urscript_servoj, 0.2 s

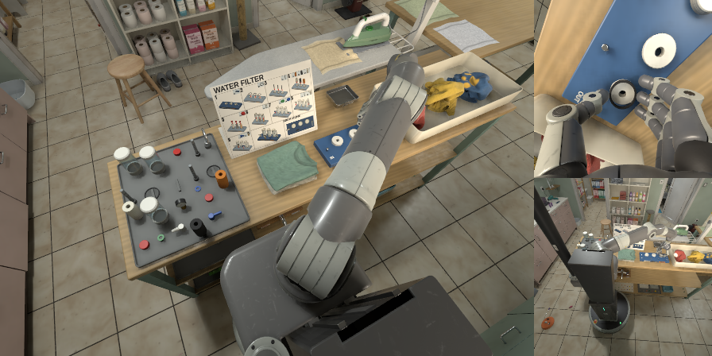R joints 59 76 9 41 -31 75 -107, 479 -625 61, -1 0 -100, 83 56 -1, 47, tips 0 -36 176, 30 34 178, 0 34 178, -30 34 178. Torso joints 902. Base. Head -26 60. Camera 0 127 894, 45 -22 -87, -44 -90 0
servoj([1.0360, 1.3343, 0.1633, 0.7140, -0.5493, 1.3052, -1.8753])
rq_move(176)
set_thumb([0.000, -0.036, 0.176])
set_index([0.030, 0.034, 0.178])
set_middle([0.000, 0.034, 0.178])
set_ring([-0.030, 0.034, 0.178])
set_torso([0.902])
set_base([0.000, 0.000, 0.0000])
set_head([-0.4537, 1.0457])

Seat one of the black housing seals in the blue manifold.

servoj([1.0364, 1.3430, 0.1636, 0.7115, -0.5475, 1.2965, -1.8725])
rq_move(178)
set_index([0.030, 0.035, 0.178])
set_base([0.000, 0.000, -0.0005])
